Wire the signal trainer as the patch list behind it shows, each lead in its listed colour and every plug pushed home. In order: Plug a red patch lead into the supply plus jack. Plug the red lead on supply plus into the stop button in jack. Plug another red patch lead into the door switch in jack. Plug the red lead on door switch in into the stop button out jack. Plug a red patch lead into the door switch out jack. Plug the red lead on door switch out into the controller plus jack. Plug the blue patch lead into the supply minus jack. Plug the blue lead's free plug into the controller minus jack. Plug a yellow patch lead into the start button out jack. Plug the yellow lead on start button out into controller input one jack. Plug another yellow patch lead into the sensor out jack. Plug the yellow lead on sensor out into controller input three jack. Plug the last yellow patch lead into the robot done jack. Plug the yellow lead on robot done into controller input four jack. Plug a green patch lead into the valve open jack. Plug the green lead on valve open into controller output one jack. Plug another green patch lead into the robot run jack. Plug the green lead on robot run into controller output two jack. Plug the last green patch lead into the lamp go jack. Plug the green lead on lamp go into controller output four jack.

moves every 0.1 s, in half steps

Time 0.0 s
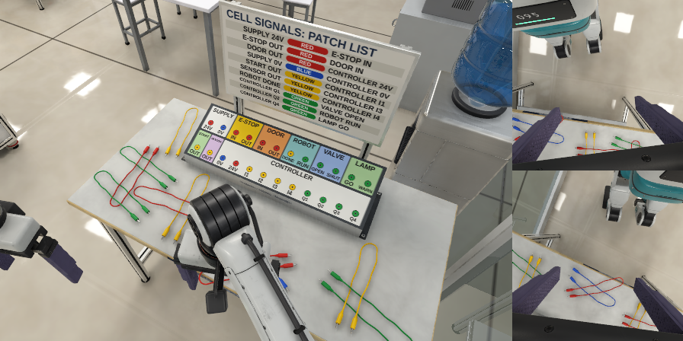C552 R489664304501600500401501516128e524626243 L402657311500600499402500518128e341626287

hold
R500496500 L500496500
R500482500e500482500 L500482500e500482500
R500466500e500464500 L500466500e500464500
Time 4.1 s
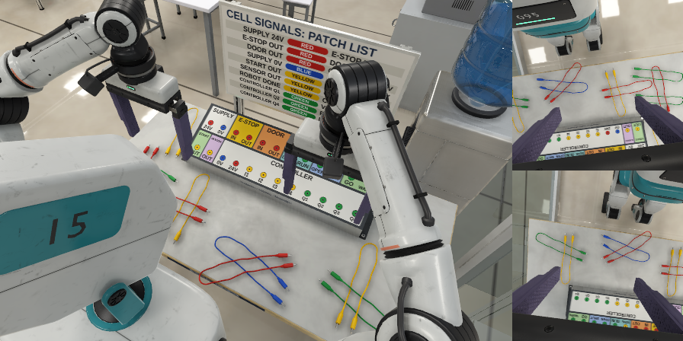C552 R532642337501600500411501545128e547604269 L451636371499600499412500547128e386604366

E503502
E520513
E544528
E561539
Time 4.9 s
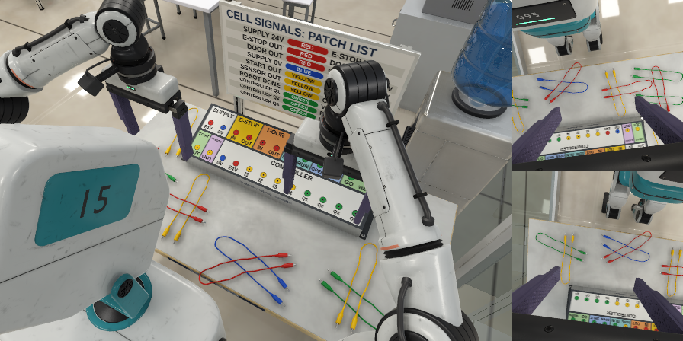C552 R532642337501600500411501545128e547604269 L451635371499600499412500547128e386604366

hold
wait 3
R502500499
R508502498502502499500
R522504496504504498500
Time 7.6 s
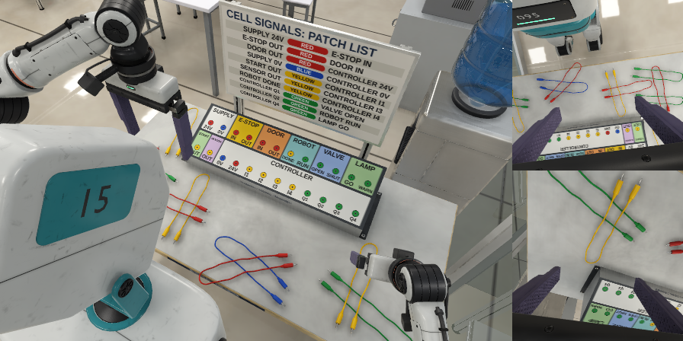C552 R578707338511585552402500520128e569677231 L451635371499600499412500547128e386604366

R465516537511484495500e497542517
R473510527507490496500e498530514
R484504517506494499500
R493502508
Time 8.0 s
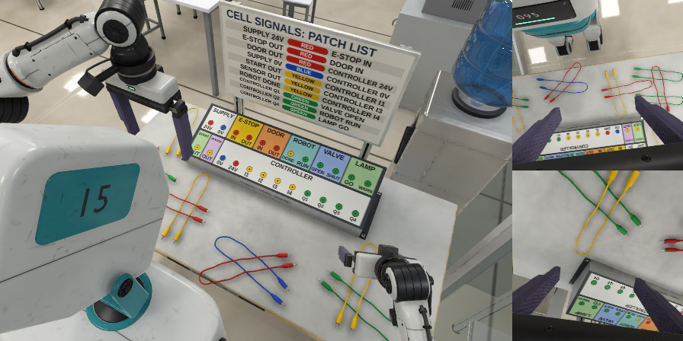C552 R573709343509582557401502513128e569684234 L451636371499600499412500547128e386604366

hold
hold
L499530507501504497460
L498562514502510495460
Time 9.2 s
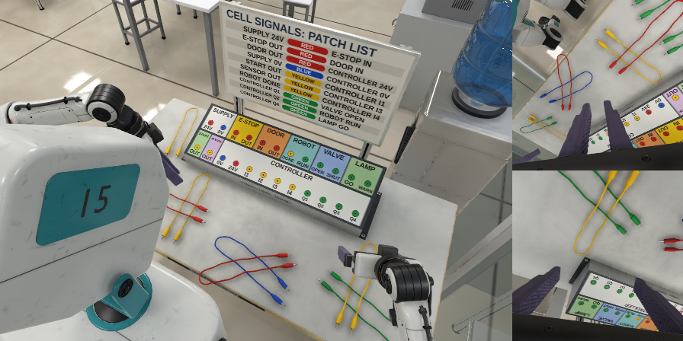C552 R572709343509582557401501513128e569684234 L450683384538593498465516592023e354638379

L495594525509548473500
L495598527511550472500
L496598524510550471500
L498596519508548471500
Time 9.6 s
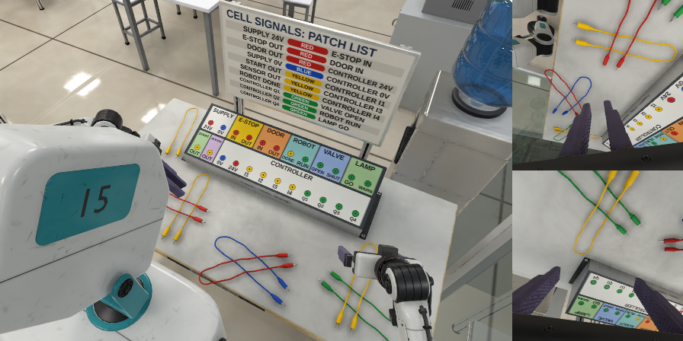C552 R572709343509582557401501513128e569684234 L450705389554583487505513599023e342655376

L500596518511548472500
L502598517511548472500
L505602515509540478500e513532513
L508604512509532482500e526530521
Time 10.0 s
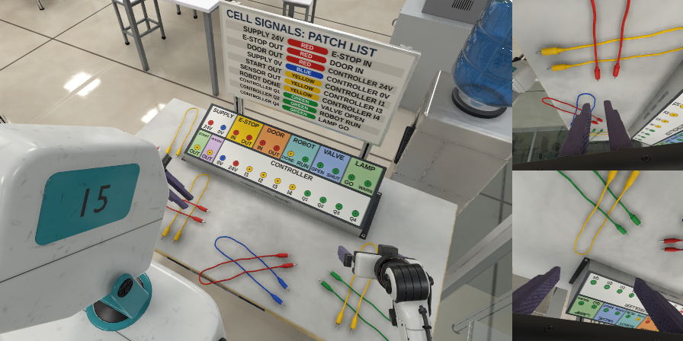C552 R572709343509582557401502513128e569684234 L451727392562573472538503592023e341664376

L507588505505520488500e525526519
L505564502
L502534499
hold
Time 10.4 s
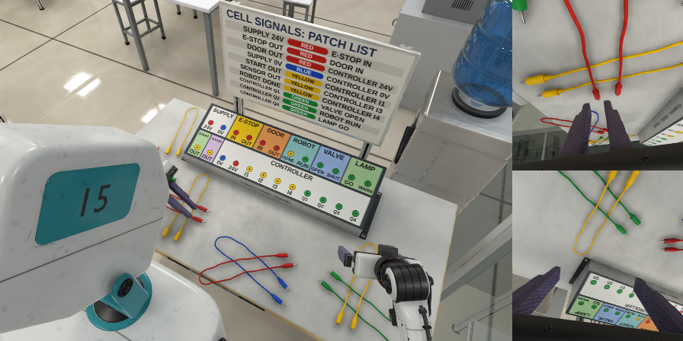C552 R572709343509582557401502513128e569684234 L452739393563571469544500590023e345669379

L500500500
hold
L502502499
L511516495503496501500
L518532491502494504500
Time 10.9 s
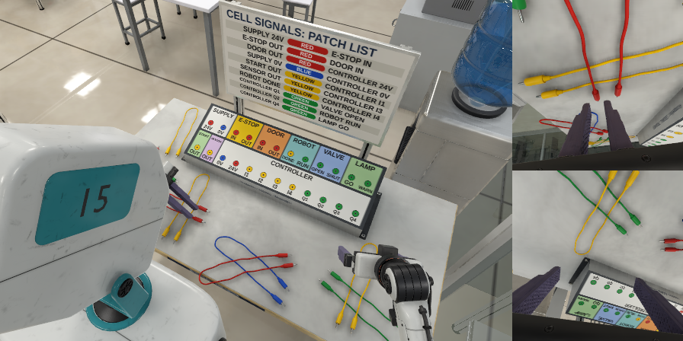C552 R572709343509582557401502513128e569684234 L453741392563572471542499591023e346669380

L515536495501494502500
L509532500
L503520501
hold
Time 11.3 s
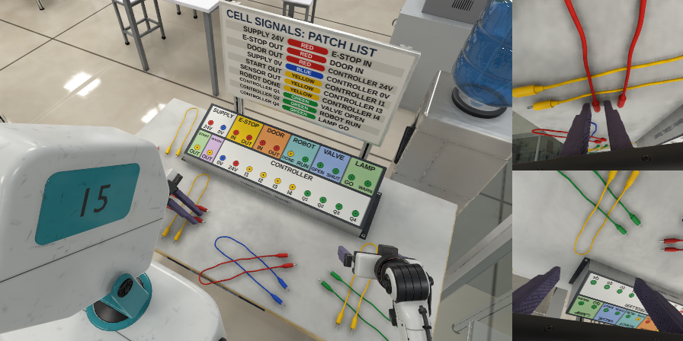C552 R572709343509582557401502513128e569684234 L455747391563572473540499592023e348672381

hold
hold
L500500500500500500477
hold
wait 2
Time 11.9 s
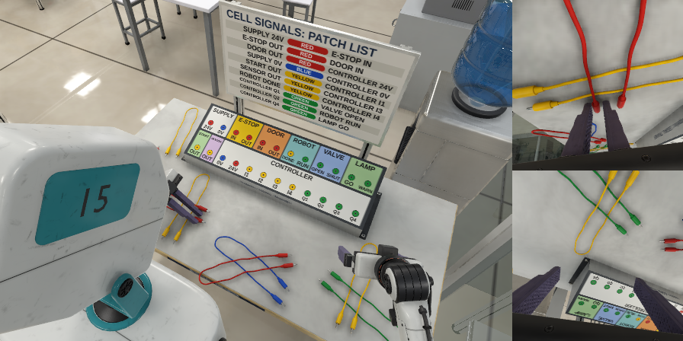C552 R572709343509582557401502513128e569684234 L455747392564572473540499592012e348672381

hold
hold
L499484503
L498458505
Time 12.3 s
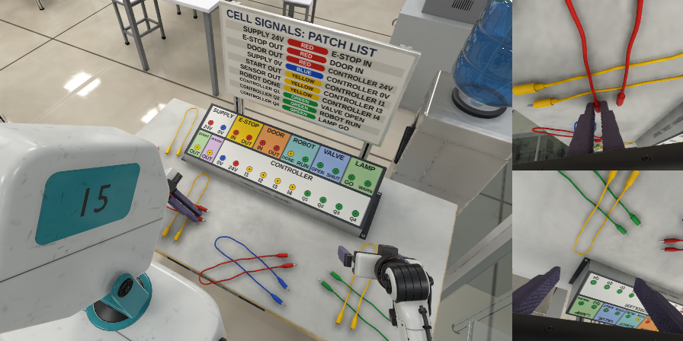C552 R572709343509582557401502513128e569684234 L455745392563572473540499592011e348671381

L500434518507502505500
L503422537517506512500e510458511
L503424552526508521500
L503436561536510527500
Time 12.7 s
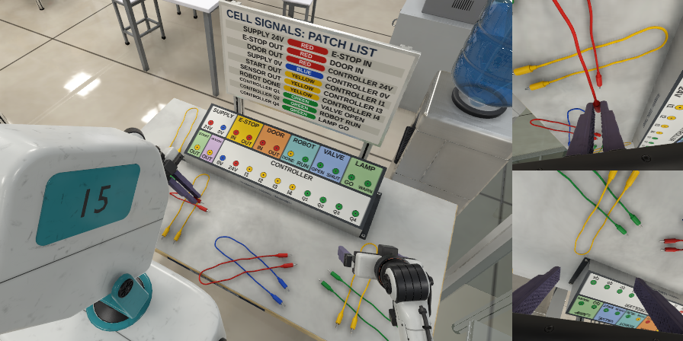C552 R572709343509582557401502513128e569684234 L455728401554583482545490589011e349663382

L501448566541510529500
L501456566544510530500
L500460567544510530500
L499460570544510530500e552448515
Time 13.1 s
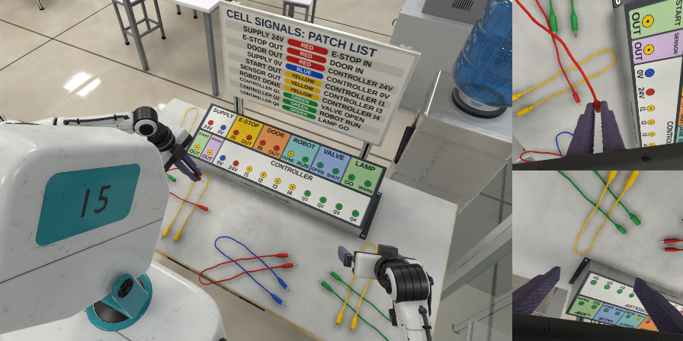C552 R572709343509582557401502513128e569684234 L456718415533594508556474579011e359653387

L499464570544510530500
L500468572544512530500
L501472573544512530500
L501474573544510530500
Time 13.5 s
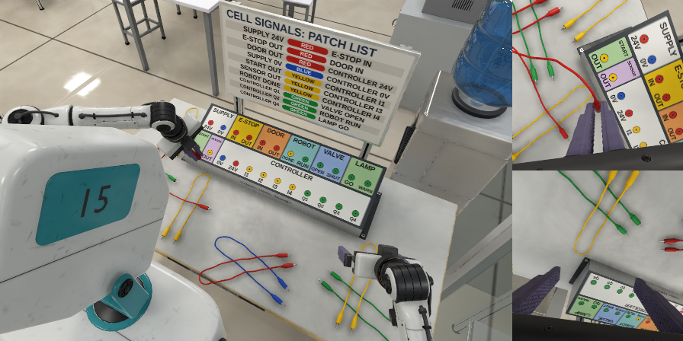C552 R572709343509582557401502513128e569684234 L456711431513592537569465563011e371644389

L502476572545510529500
L502478572545510529500e555474502
L503480574544512530500
L501484575544512530500
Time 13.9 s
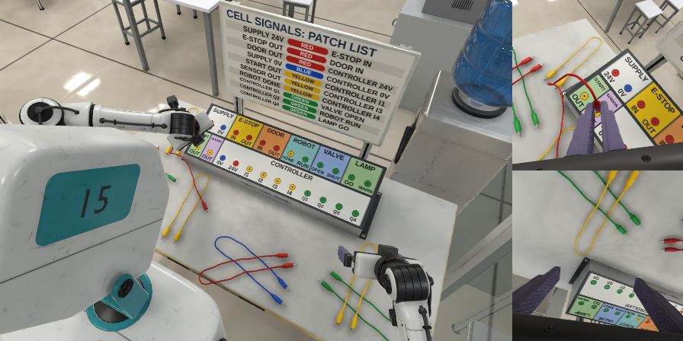C552 R572709343509582557401502513128e569684234 L457707446498576565582464544011e383639390

L502490577544510530500
L507494577544510530500
L510506580540510527500
L510522584530510521500e542548513
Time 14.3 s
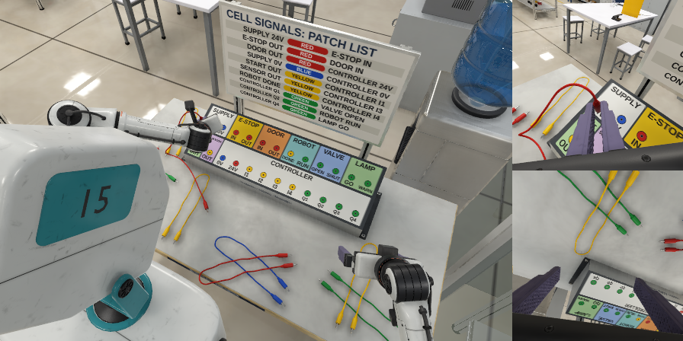C552 R573709343509582557401502513128e569684234 L458707464490551585592472528011e395642391

L509538573520506513500e530556512
L511546548
L510536524503502501500
L504518507
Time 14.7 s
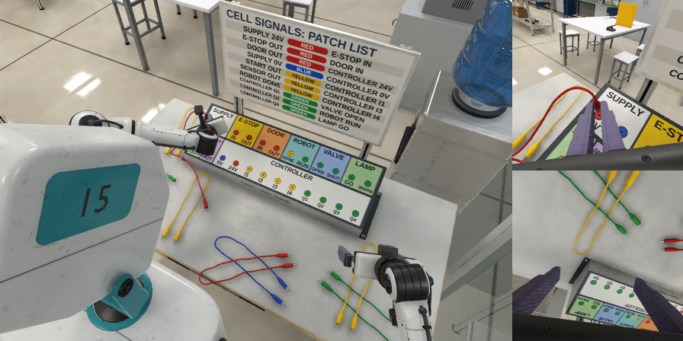C552 R572709343509582557401502513128e569684234 L460714473489545589594474524011e401651393

hold
hold
hold
hold
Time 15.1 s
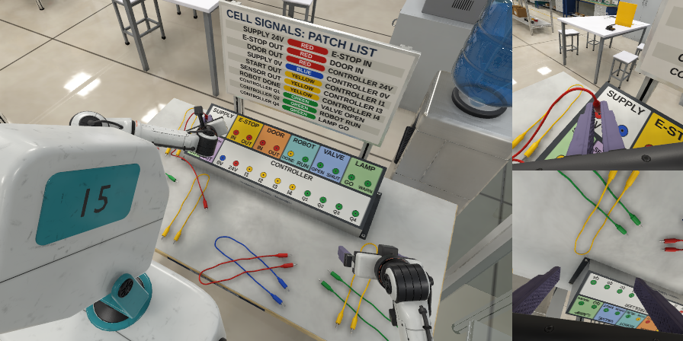C552 R572709343509582557401502513128e569684234 L460715473490545589594474524011e401652393

hold
L499506507
L499512512
L501514511
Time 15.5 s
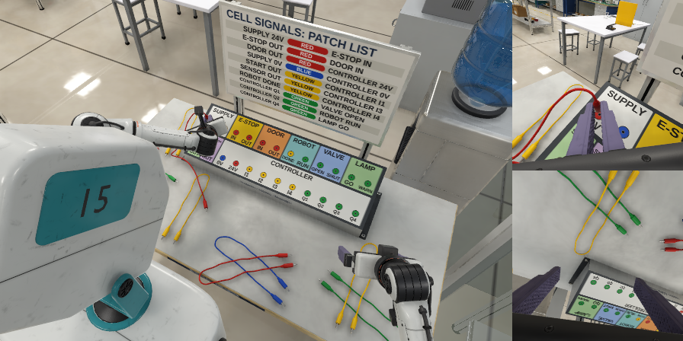C552 R572709343509582557401502513128e569684234 L460716475490545588593474524011e402653393

L502514508
L502514508
L501516506
L501516506e499518503
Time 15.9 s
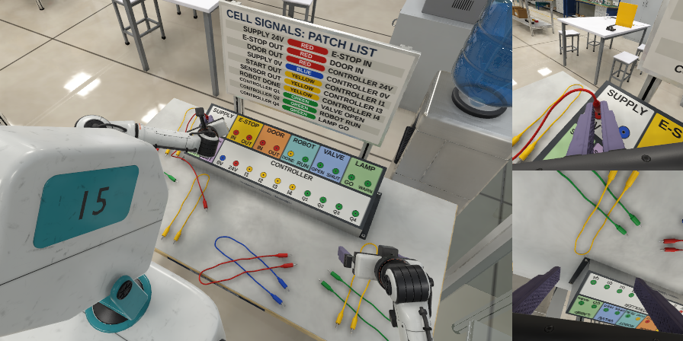C552 R572708343509582557401502513128e569684234 L460717475489544589593474524011e403655393

L501516506e496514502
hold
hold
L499504503
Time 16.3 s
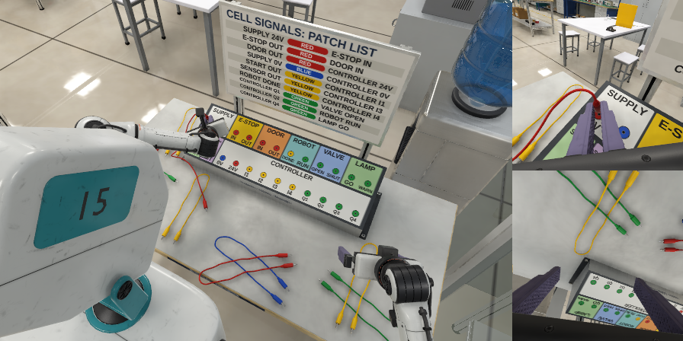C552 R572709343509582557401502513128e569684234 L460717475489544589593474524011e403656394

L499494498
L499492498
hold
hold
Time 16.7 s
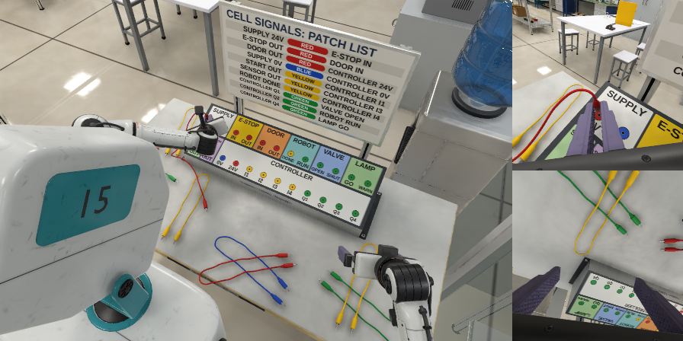C552 R572709343509582557401502513128e569684234 L460716475490545588593474524011e401655394

hold
L502502495
L505504491
L502508495
L500510500
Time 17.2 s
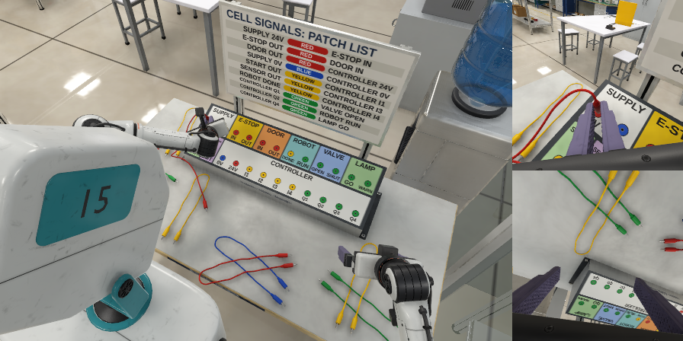C552 R572709343509582557401502513128e569684234 L461717474490545589593474524011e402655394

L500512504
L502514504
L501514502
hold
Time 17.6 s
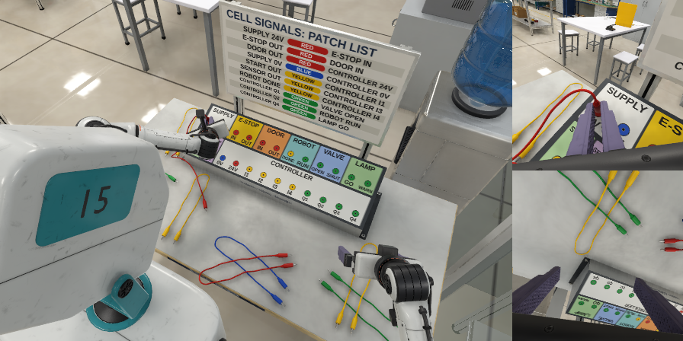C552 R572709343509582557401502513128e569684234 L461719475489544589593474524011e403656394

hold
hold
hold
L503514501
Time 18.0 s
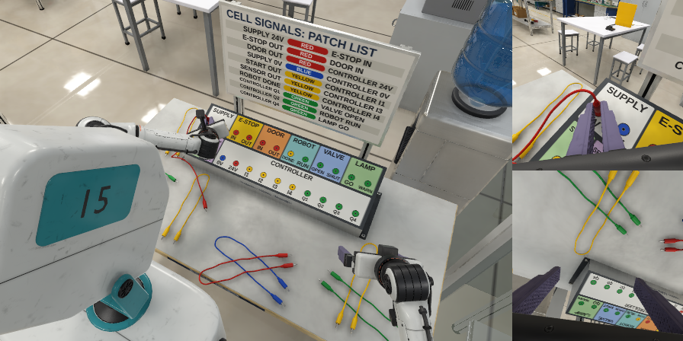C552 R572709343509582557401502513128e569684234 L461719475490544589593474524011e403656394

L504522504
L506530508
L505538511
L504534509
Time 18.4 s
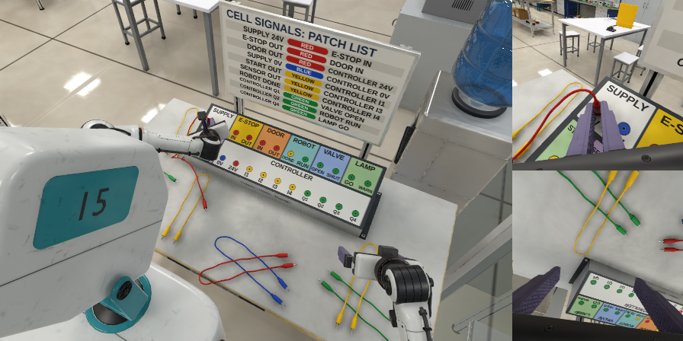C552 R572708342509581557401502513128e569684234 L461721476488543590593474525011e405659394

L503530505
L503516501
L502502495
L502498495
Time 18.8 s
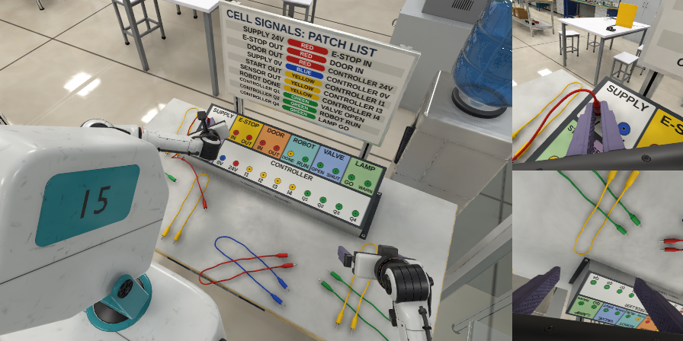C552 R572709343509582557401502513128e569684234 L461721476489544589593474524011e404658394

hold
hold
hold
L504498494498500501514
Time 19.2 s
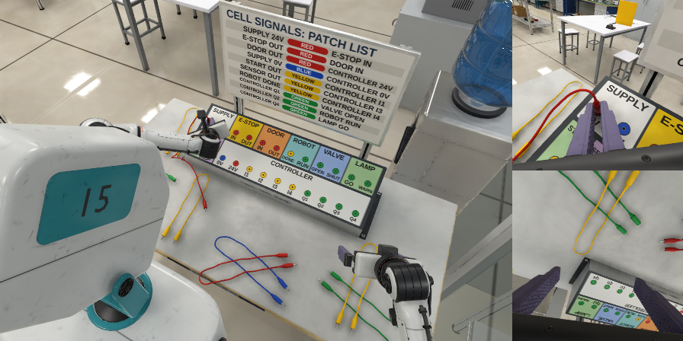C552 R572709343509582557401502513128e569684234 L461721476489545589593474524011e403658394

L502498495498500501512
hold
hold
L500500496
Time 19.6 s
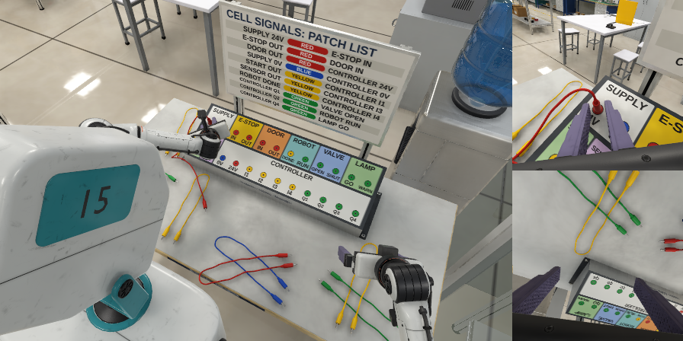C552 R572709343509582557401502513128e569684234 L462720475489545588594475525023e403658394

L499490476
L499472453e486468498
L501454430497500499500e480456496
L503450416492500497500e475452495
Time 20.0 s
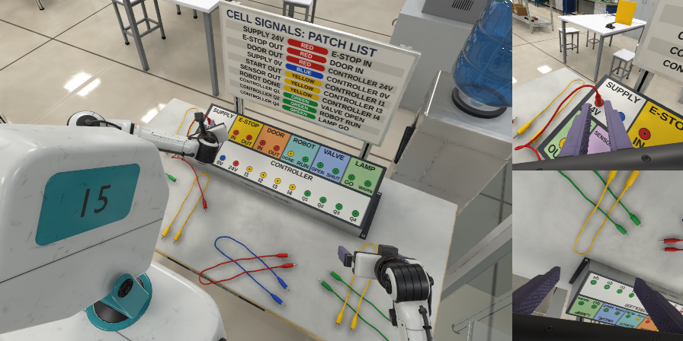C552 R572709343509582557401501513128e569684234 L462713463490547588593474524023e400652393

L502468414476502496500
L500488420458504496500
L498504428449506496500
L497514435448508494500
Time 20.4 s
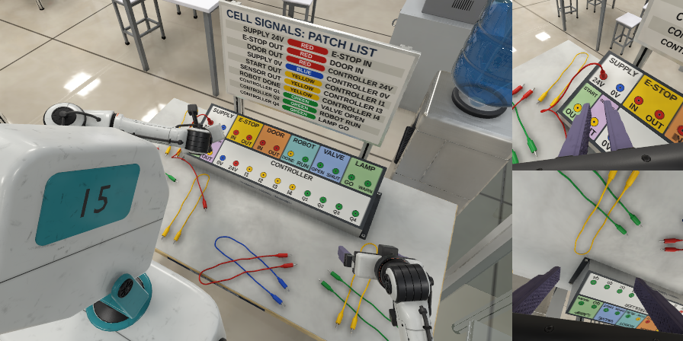C552 R572709343509582557401501513128e569684234 L462711446495571570594479528023e392644392

L496520442447508493500
L495522445445506493500
L492522444445506493500
L491522442447506493500
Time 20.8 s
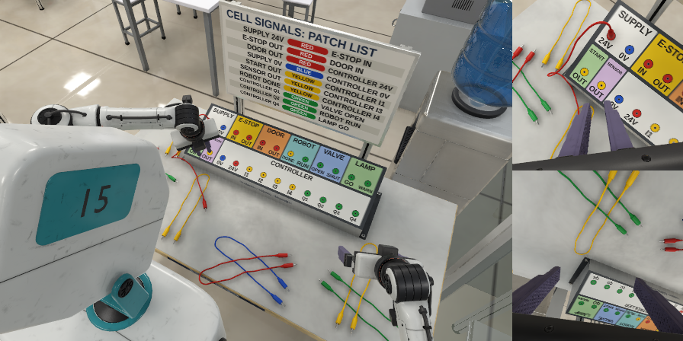C552 R572709343509582557401501513128e569684234 L460715434502593536594486530023e385646392

L492524444448508494500
L495528445448508494500e497518504
L496530446447506493500e500526504
L496530446447506493500
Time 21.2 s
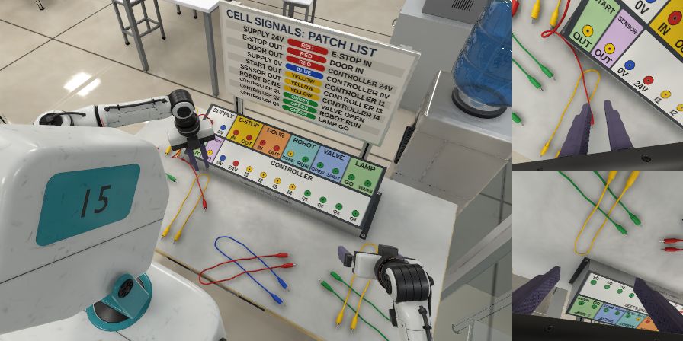C552 R572709343509582557401502513128e569684234 L459721422509600497595493529023e383651393

L495534449448508494500
L498540452450508494500
L502552454453506494500
L502560459457504494500
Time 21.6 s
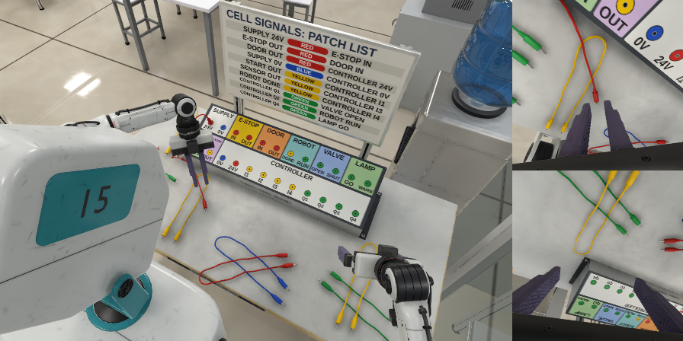C552 R572709343509582557401502513128e569684234 L459731412512591460597499526023e388662395

L502558468474504497500
L501548479490502498500e506526499
L501528488e497508499
hold
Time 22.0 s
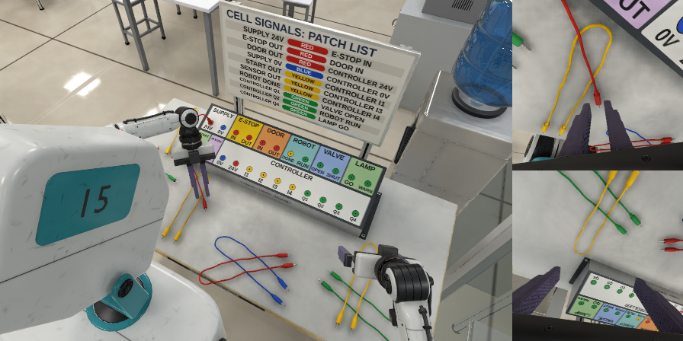C552 R572709343509582557401502513128e569684234 L459740408513587452597499524023e391669395

hold
hold
L504518496498500501500
L510534488
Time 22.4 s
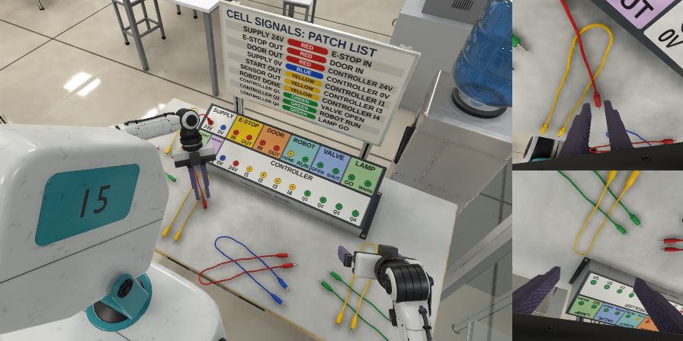C552 R572709343509582557401502513128e569684234 L459742407512587452597500525023e391670395

L508538489
L503532496
L500518500
L500506500
